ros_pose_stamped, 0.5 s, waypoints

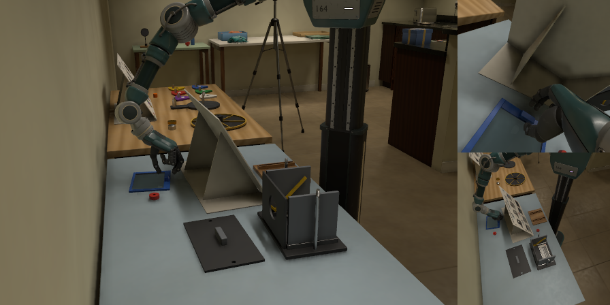R 328 -439 39, 1 0 -100, -61 79 -1, 33, tips 15 23 124, 24 71 125, 7 71 125, -10 40 66, -21 39 60. Base. Camera 1371 460 575, -80 -50 -33, -53 85 -2
pose: {position: {x: 0.3279, y: -0.4395, z: 0.0393}, orientation: {x: -0.321, y: 0.947, z: -0.001, w: 0.007}}
gripper: {position: 0.0333}
thumb: {thumb_x: 0.0152, thumb_y: 0.0227, thumb_z: 0.1244}
index: {index_x: 0.0237, index_y: 0.0712, index_z: 0.1252}
middle: {middle_x: 0.0067, middle_y: 0.0708, middle_z: 0.1250}
ring: {ring_x: -0.0099, ring_y: 0.0401, ring_z: 0.0664}
little: {little_x: -0.0208, little_y: 0.0394, little_z: 0.0596}
base: {forward: 0.0000, left: 0.0000, turn_left: 0.000}

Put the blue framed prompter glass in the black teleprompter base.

pose: {position: {x: 0.3282, y: -0.4392, z: 0.0233}, orientation: {x: -0.322, y: 0.947, z: -0.001, w: 0.007}}
gripper: {position: 0.0330}
thumb: {thumb_x: 0.0154, thumb_y: 0.0225, thumb_z: 0.1244}
index: {index_x: 0.0237, index_y: 0.0711, index_z: 0.1257}
middle: {middle_x: 0.0066, middle_y: 0.0701, middle_z: 0.1245}
ring: {ring_x: -0.0097, ring_y: 0.0402, ring_z: 0.0660}
little: {little_x: -0.0213, little_y: 0.0394, little_z: 0.0597}
base: {forward: -0.0002, left: 0.0005, turn_left: 0.000}
